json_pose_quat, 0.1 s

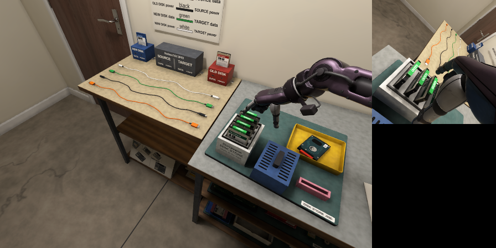R 568 -89 170, 3 0 -100, 32 95 1, 61, tips 13 -11 103, 13 89 104, 6 36 61, -8 34 53, -18 33 48. Base. Camera 130 20 552, 67 19 -72, 26 -96 0
{"arm": {"position": [0.568, -0.089, 0.170], "rotation": [0.013, 0.160, 0.987, 0.002], "gripper": 0.061, "thumb": [0.013, -0.011, 0.103], "index": [0.013, 0.089, 0.104], "middle": [0.006, 0.036, 0.061], "ring": [-0.008, 0.034, 0.053], "little": [-0.018, 0.033, 0.048]}, "base": [0.000, 0.000, 0.000]}

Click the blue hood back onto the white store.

{"arm": {"position": [0.535, -0.125, 0.166], "rotation": [0.005, 0.143, 0.990, 0.000], "index": [0.013, 0.089, 0.105], "middle": [0.006, 0.036, 0.062], "ring": [-0.008, 0.034, 0.055], "little": [-0.017, 0.033, 0.049]}}
